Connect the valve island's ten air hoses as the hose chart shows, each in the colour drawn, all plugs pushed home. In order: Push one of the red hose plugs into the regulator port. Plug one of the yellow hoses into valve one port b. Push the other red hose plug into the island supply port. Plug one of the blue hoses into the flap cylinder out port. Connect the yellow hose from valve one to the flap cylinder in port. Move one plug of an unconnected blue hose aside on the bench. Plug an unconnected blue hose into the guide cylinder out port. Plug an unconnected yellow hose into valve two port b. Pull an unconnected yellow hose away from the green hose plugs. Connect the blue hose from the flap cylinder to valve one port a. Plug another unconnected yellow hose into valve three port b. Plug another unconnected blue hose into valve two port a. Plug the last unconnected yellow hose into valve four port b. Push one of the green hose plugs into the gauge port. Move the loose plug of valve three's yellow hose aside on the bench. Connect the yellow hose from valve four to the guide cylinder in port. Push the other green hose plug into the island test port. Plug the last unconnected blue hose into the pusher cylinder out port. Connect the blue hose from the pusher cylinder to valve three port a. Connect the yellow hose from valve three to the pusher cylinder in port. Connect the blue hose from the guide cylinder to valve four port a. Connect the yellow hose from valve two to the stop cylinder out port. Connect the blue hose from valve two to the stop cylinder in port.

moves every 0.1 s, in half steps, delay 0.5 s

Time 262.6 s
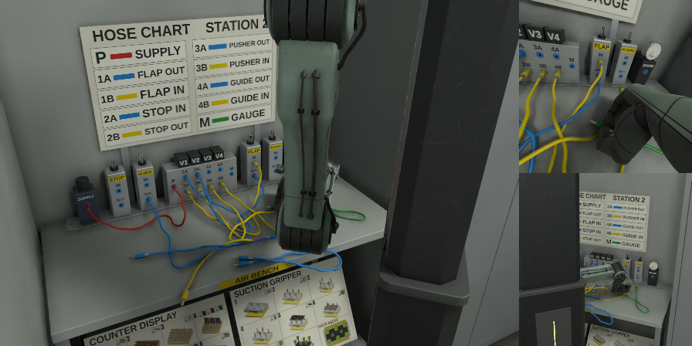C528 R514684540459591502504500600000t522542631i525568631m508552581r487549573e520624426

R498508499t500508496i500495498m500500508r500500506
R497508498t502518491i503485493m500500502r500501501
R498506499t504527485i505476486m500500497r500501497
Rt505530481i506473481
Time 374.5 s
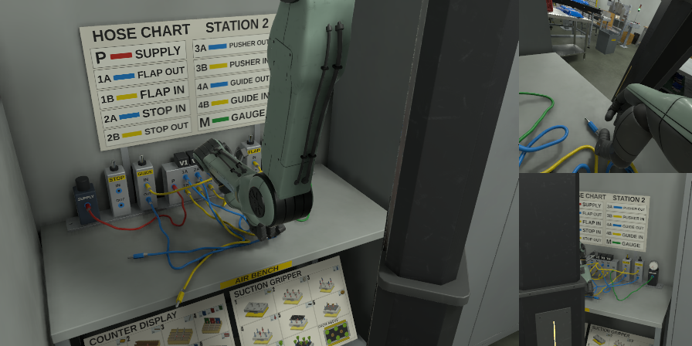C528 R503678500515595527574507433008t522537629i524576630m508553589r487549579e508608427

R502518501498502499500
R499508497
R498502499
hold
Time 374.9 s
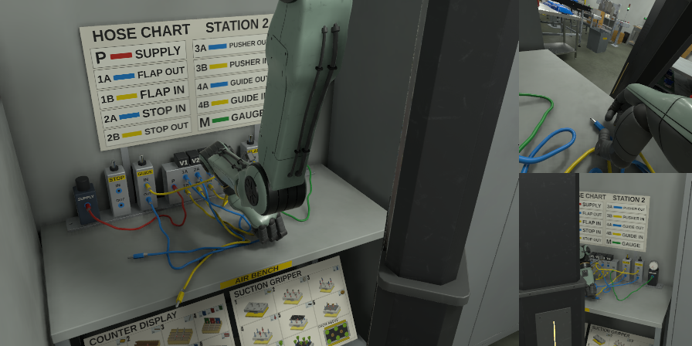C528 R507685503518596521565504424008t522537629i524576630m508553589r487549579e505606436

Rt500503500i500497500
Rt500505500i500496500
R500502500i500496500
Ri501495500
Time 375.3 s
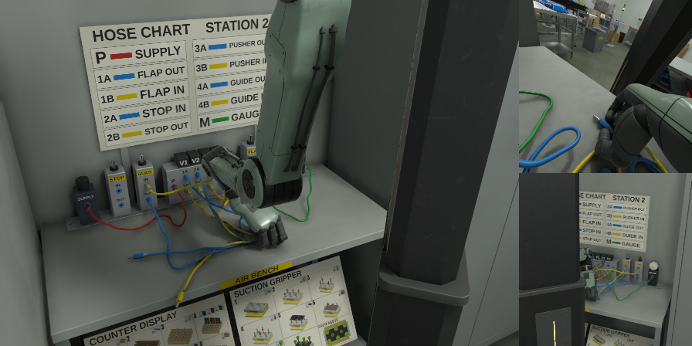C528 R507687504519596520565503424008t522537629i524576630m508553589r487549579e504605438

R500500500t500498500
Rt500502498i500497498
Rt502513493i502488493m500500497r500500497
Rt503523487i504480487m500499496
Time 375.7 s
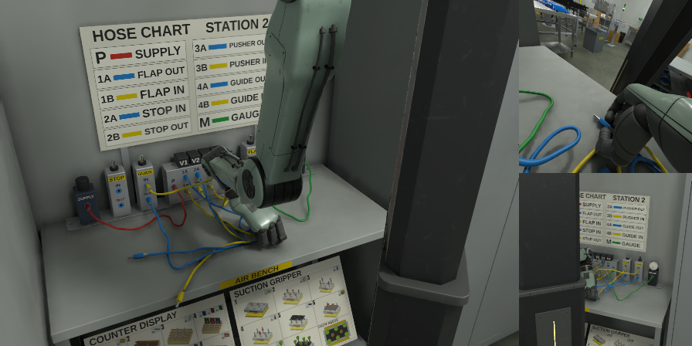C528 R507687504519596520565503424003t522541629i524572630m508553589r487549579e504605438

Rt504524486i505479486m500500496r500500496
Rt503525486i505477485m500500496r500500497
Rm500500496r500500497
Rt503522488i505479487m500500496r500500497
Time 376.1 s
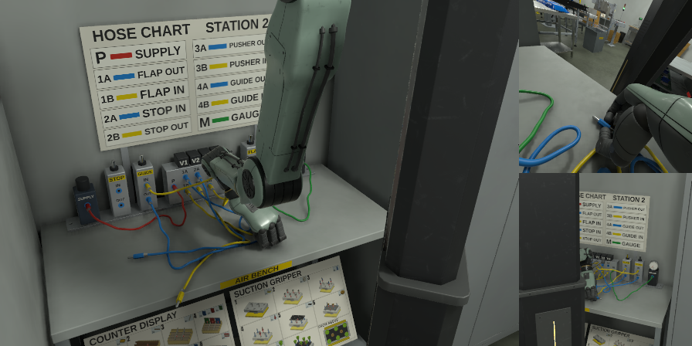C528 R507687504519596520565503424000t522542627i525568629m508553589r487549579e504605438

Rt503518490i504482489m500500496r500501497
Rt502514493i503486492m500500496r500501497
Rt502514492i503485491m500500496r500501497
R503498499t503518490i504481488r500501497
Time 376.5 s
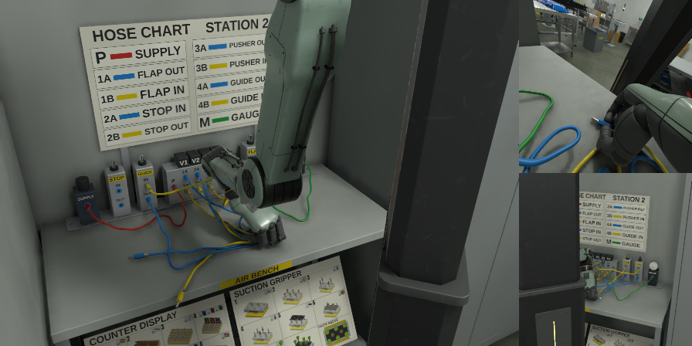C528 R507687504519596520565503424000t522544628i525568630m508552584r487549574e504605438

R504492498502496501500t503521488i503479486m500501498r500501497
R505480496502492501500m500502499r500501498
R507464492503486502500r500501499
R509450492503476502500
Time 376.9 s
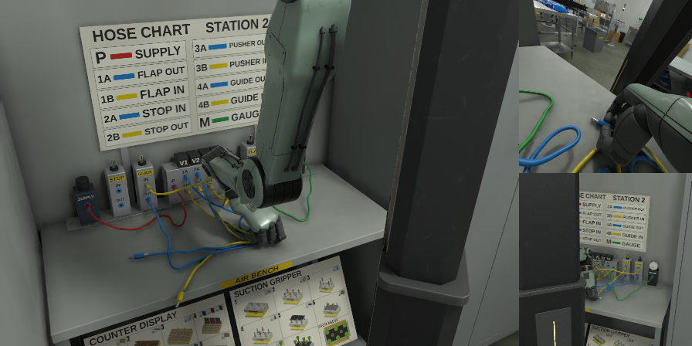C528 R507687504519596520565503424000t522544628i526568630m508552578r487550570e504605438

R511442488503468502500t504522486i505478484
R512434491505460503500t505524485i506476482
R512428491504454505500
R512426491504452505500
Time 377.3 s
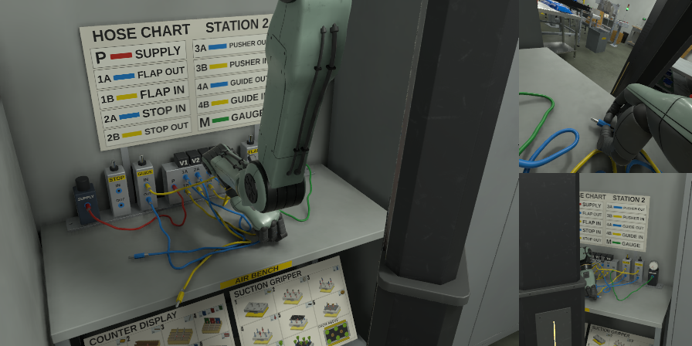C528 R508682503516596522569505428000t522544628i524568631m508554576r486551567e506607433

R510426494504454505500
R505428503502454504500
R495432518502456504500
R481436533502458504500
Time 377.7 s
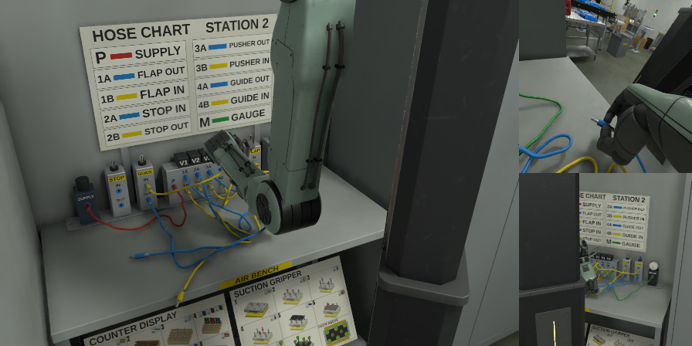C528 R510668501505596528587510451000t522544628i524568631m508554576r486552567e513609418

R471440546501462503500
R467442555501464503500
R463446557501466503500
R462456559500468504500
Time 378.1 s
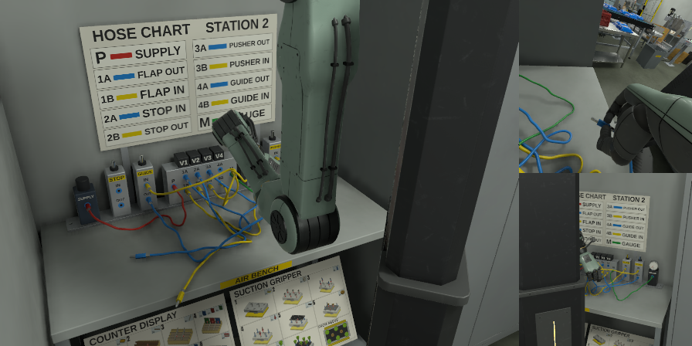C528 R510654501493595529597514480000t522544628i524568631m508554576r486552567e517609409

R457472563500474504500
R454490568500478504500
R451504569499482506500
R450512571498484508500
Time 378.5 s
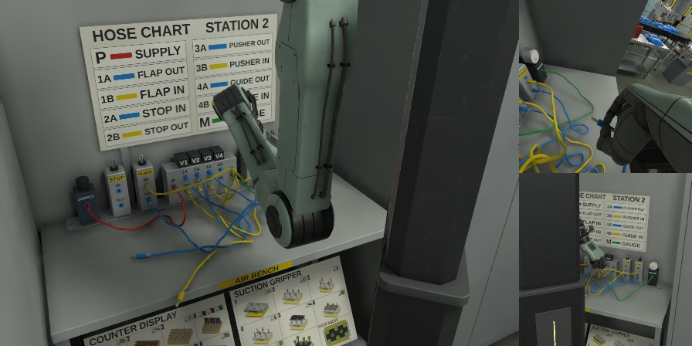C528 R502639513481595526598516512000t522544628i524568631m508554576r486552567e514609415

R449514572498486508500
R450514571500486507500
R452516567500486507500
R458524557499490506500
